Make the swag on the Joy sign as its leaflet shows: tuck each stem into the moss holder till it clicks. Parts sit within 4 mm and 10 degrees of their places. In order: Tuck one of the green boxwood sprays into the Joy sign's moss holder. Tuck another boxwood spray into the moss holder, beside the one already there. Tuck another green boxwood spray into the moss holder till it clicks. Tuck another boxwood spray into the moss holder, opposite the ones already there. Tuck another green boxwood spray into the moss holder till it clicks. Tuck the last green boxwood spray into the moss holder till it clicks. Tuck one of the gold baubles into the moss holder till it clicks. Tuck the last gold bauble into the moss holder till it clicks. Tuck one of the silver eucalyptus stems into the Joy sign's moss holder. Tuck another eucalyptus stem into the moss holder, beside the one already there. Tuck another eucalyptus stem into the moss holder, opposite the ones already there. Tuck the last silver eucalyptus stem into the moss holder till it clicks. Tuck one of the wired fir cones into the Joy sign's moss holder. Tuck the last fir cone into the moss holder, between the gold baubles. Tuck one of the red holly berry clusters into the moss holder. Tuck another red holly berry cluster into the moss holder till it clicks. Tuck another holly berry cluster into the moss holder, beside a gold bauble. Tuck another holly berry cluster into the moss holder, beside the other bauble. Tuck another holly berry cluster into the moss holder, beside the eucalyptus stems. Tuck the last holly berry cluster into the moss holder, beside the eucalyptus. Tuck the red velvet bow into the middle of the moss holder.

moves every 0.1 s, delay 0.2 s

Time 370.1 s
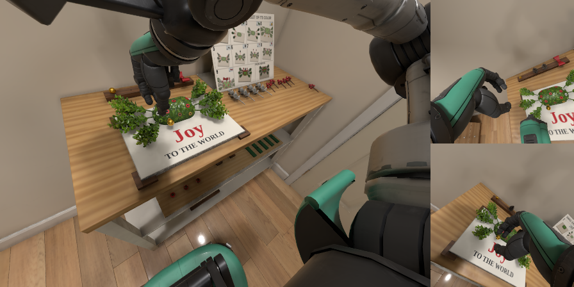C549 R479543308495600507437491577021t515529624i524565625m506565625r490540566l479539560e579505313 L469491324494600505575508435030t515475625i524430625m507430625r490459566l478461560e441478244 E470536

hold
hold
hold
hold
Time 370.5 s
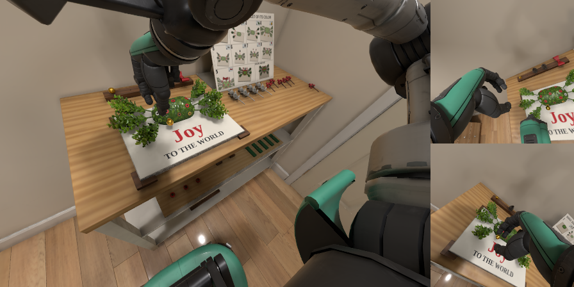C549 R479543308495600507437491577021t515529624i524565625m506565625r490540566l479539560e579505313 L469491324494600505575508435030t515475625i524430625m507430625r490459566l478461560e442478244 E470536

R505498492t500499500m500501500
R506497486500499499500t500494500i500506500m500506500
R496502491501496498500t500493500i500507500m500507500
R482509503502493496500t500494500i500506500
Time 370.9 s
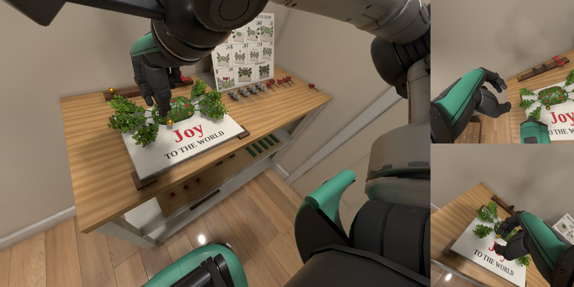C549 R480543305495600507436491576028t515526624i524568625m506568625r490540566l479539560e579504312 L469491324494600505575508435030t515475625i524430625m507430625r490459566l478461560e441478244 E470536

R470514519503490495500
R462515529504489495500e470500509
R460515534505488494500
R460513534505487494500
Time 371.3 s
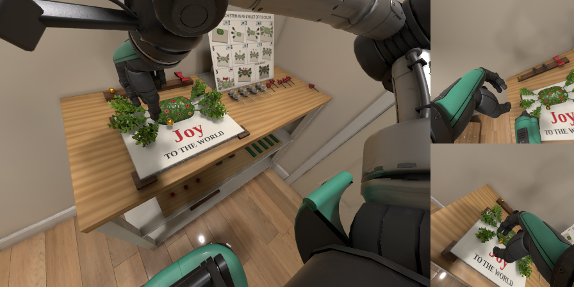C549 R469548311501599510427493568036t515521624i524572625m506572625r490540566l479539560e569504315 L469491324493600505575508435030t515475625i524430625m507430625r490459566l478461560e441478244 E470536

R461514534506487495500
R461514535506487496500
R461514535506488496500e468506504
R461514536507488496500e468507502
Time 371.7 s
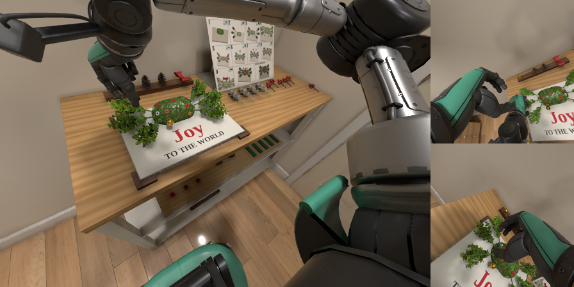C549 R453553325507598518415496552036t515521624i524572625m506572626r490540566l479539560e555507319 L469491324493600505575509435030t515475625i524430625m507430625r490459566l478461560e441478244 E470536

R462513536507487497500e466510501
R462514536507487497500e466513500
R463512536508487497500e465511497
R464515537508488497500e462516496
